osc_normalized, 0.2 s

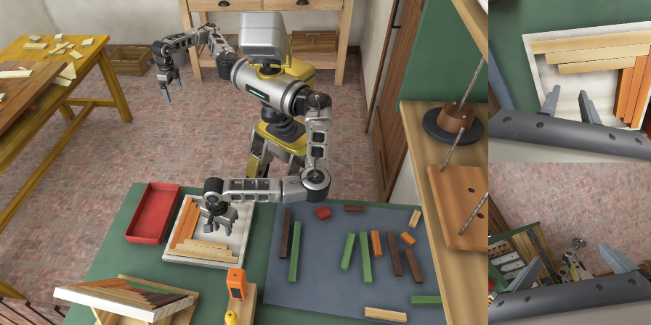R 198 -453 175, 0 0 -100, -87 -50 0, 110. L 497 193 71, 1 0 -100, 29 -96 0, 36. Base. Camera 828 750 1049, -44 -53 -72, -71 70 -8

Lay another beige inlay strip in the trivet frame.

[0.000, 0.000, 0.000, 0.000, 0.000, 0.000, -1.00, -0.060, 0.278, -0.008, 0.010, 0.009, -0.177, 0.35, 0.000, 0.000, 0.000]
